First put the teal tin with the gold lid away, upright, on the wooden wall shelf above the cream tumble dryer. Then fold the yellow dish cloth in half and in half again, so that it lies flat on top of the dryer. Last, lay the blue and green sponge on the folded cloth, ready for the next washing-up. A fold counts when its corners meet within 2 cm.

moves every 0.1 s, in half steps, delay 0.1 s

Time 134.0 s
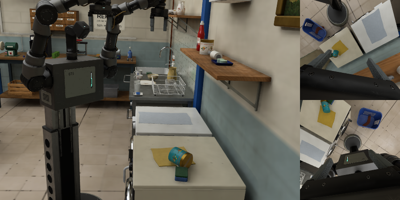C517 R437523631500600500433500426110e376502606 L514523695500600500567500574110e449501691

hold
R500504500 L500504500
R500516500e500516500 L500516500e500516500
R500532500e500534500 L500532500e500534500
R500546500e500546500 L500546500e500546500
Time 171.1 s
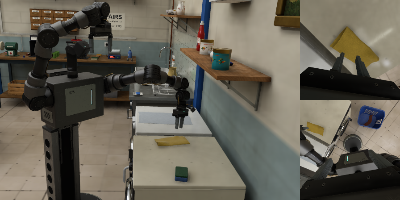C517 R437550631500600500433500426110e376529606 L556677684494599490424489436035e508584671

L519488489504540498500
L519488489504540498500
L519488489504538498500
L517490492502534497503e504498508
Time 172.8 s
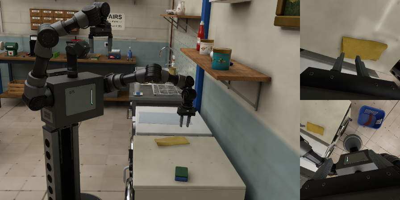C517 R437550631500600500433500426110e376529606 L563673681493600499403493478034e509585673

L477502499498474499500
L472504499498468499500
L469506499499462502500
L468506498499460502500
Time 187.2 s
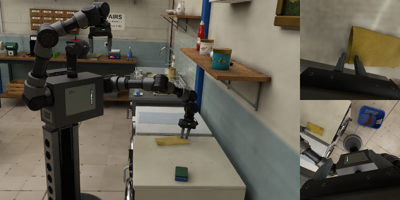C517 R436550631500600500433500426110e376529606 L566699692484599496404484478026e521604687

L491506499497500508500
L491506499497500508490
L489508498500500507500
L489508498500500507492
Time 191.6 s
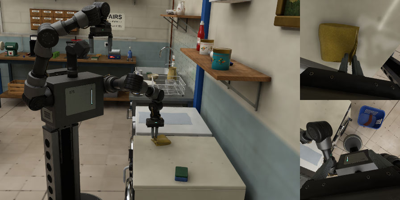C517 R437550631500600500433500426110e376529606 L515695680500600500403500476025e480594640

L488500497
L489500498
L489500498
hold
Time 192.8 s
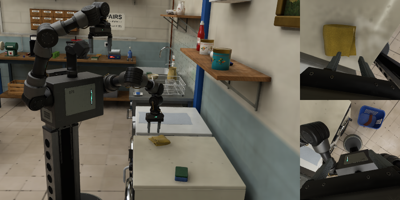C517 R436550631500600500433500426110e375529606 L517685682494600494403493475060e489584650

L564462504504502505518
L539456488508502498500
L518462483509502497500
L507478490
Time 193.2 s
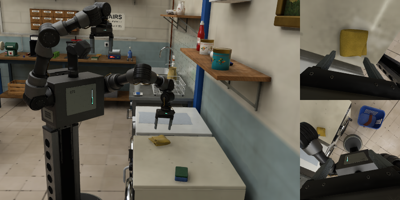C517 R437550631500600500433500426110e376529606 L529678683491599496403490476086e490581653

hold
L503502502501500498500
hold
L498500499500500500500
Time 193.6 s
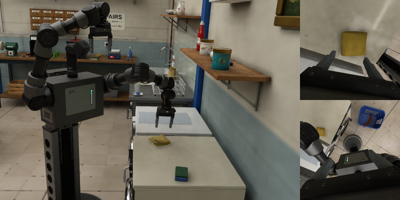C517 R437550632500600500433500426110e376529606 L530676682492600498403491476086e489580653

hold
L497500501500500500495
L493506500502496497500
L486514500502490494485
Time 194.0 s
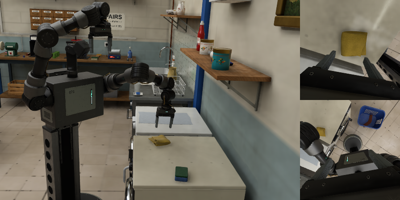C517 R436550631500600500433500426110e376529606 L530676682492600498403492476082e489580652

L475520498504484491500
L467524500506478487488
L460530500508474484500
L458532501507472483500e448520456
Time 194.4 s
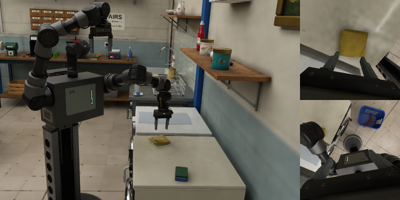C517 R437550631500600500433500426110e376529606 L524681682499600501407500464058e482584645

L471520500506482487500e467494485
L488508500503492495500e489466509
L500500500e507452526
L502500501500500500491e512452532
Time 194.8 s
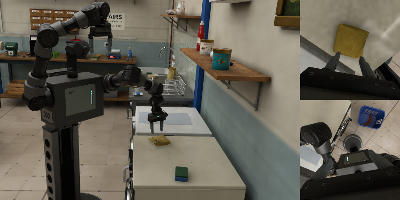C517 R436550631500600500433500426110e376529606 L519684682506600504411507454058e478582643

L494506501501494496500e499470516
L481516500504486491500e483494493
L477530499504484491500e481516478
L482542498e498530482
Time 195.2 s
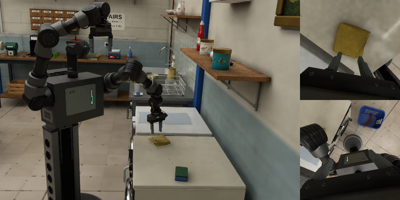C517 R437550632500600500433500426110e376529606 L518686682509600505414510450049e478576647

L490546501501496498500e509536487
L497536501e510528492
L500526500e509522494
L500522500500500500495e509518497
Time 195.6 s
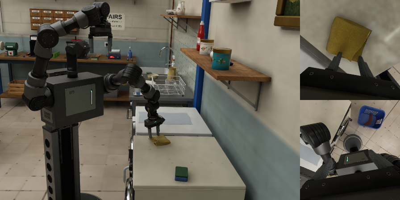C517 R437550631500600500433500426110e376529606 L516695682511599507416513447049e479583643

L497516501
L497508498501500498490
L495504497
L495502497501500498495
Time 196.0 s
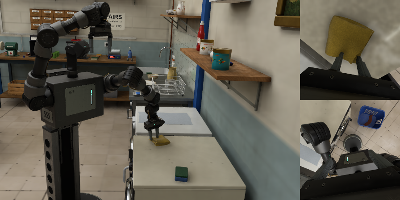C517 R436550631500600500433500426110e376529606 L516697682512599507417514447040e478585643

L493502496501500498500
L493504496501500498495
L493504496501500498500
L493504496502502497500
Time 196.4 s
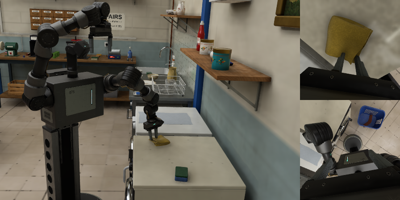C517 R436550631500600500433500426110e376529606 L515697681513599508417515447031e477586641

Le492498497
Le504484508
Le517474521
L498502499500500500495
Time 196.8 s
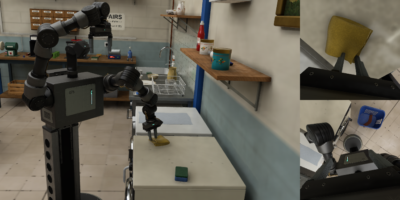C517 R436550631500600500433500426110e376529606 L514697681515598509417518447031e475585641

L496504499503500499500
L495502497504500498500
hold
L497502498497500505500
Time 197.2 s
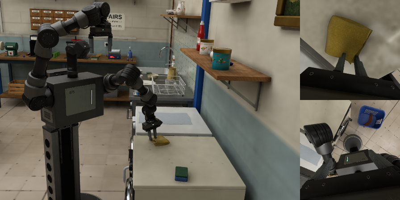C517 R436550631500600500433500426110e376529606 L514697681516598510417520447026e474583641

L498502499488500518500
L500500500481500528500
L502500501479500532500
L500494500482500527500e559494548
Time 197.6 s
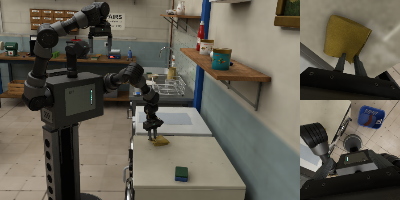C517 R436550631500600500433500426110e376529606 L513697680507600504416508447026e482580647

L500482500490500515500e521498519
L498468499
L498458499
L499452504500500500532
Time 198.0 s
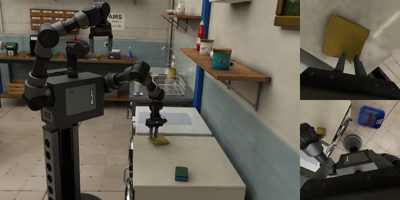C517 R437550631500600500433500426110e376529606 L513693680495600496416494446026e487576654

L501454510
L501458513500500500540
L502466511501500498540
L502478508503500499531
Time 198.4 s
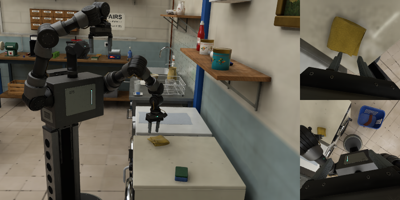C517 R437550631500600500433500426110e376529606 L513684682495600496416494446061e484569655

L499488504
hold
hold
hold
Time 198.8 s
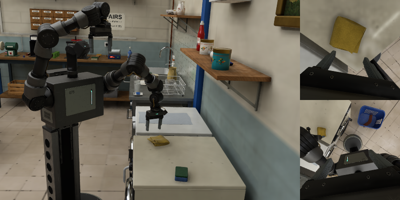C517 R437550631500600500433500426110e376529606 L513681683495600497416495446085e483568656

L501508498502498497491
L501514496505494492475
L498522492509490487500
L498526489511488483463
L498528492511486483500
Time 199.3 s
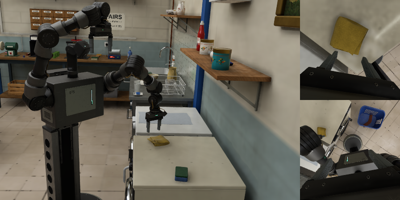C517 R437550631500600500433500426110e376529606 L514684682500600500418500443067e480571651

L498530492510488485500
L499536494507492490500
L498540496e502534482
L501536498e512526493
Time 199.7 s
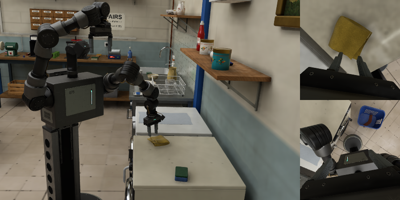C517 R436550631500600500433500426110e376529606 L513691681510599508423513437044e475581643

L503528499e511520495
L500522500e508518496
L497518501500500500495e504514493
L497512498501500498500e497512493
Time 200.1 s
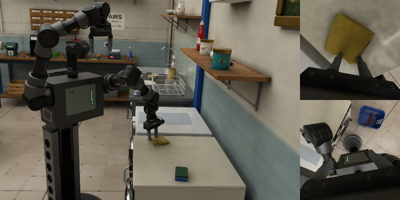C517 R437550631500600500433500426110e376529606 L513697680510599508423513437044e477585642

L497506498504500498490e490506493
L495504497504500498500e489498495
L495504497e492496497
L497506498501500498500e503488507
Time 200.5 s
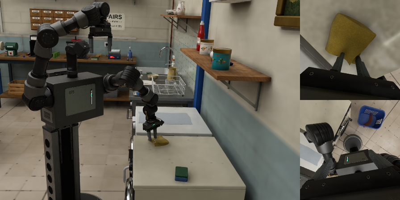C517 R436550631500600500433500426110e376529606 L513697680512599510424516437035e475584641

Le513480516
L497504498500500500496e517474521
L497504498502500501500e506488509
L497504498503500499500e489506491
